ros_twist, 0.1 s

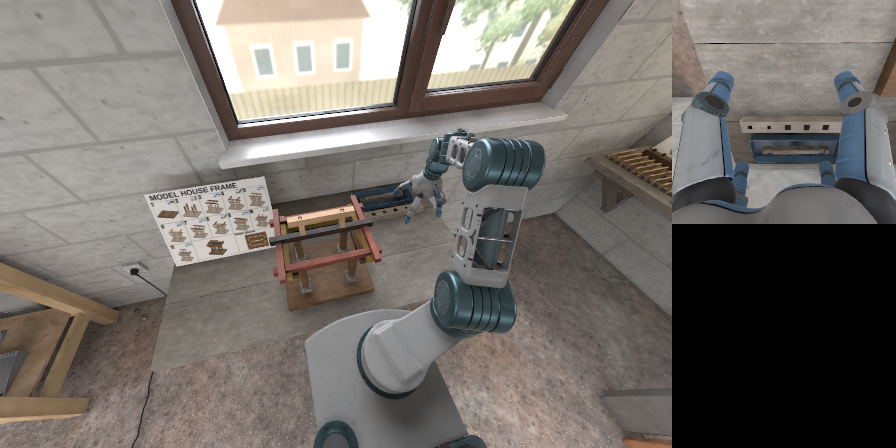R 531 -317 179, 11 -1 -99, 71 70 8, 160, tips 0 -94 158, 94 0 157, 0 94 158, -93 0 158. Base. Head -14 52. Camera 13 145 825, 60 -15 -78, -25 -97 0

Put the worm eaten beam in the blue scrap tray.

twist: {linear: {x: -0.003, y: -0.003, z: -0.001}, angular: {x: 0.00, y: 0.00, z: 0.00}}
gripper: {position: 0.160}
thumb: {thumb_x: 0.000, thumb_y: 0.000, thumb_z: 0.000}
index: {index_x: 0.000, index_y: 0.000, index_z: 0.000}
middle: {middle_x: 0.000, middle_y: 0.000, middle_z: 0.000}
ring: {ring_x: 0.000, ring_y: 0.000, ring_z: 0.000}
cmd_vel: {linear: {x: 0.000, y: 0.000}, angular: {z: 0.00}}
head: {pan: 0.00, tilt: 0.00}
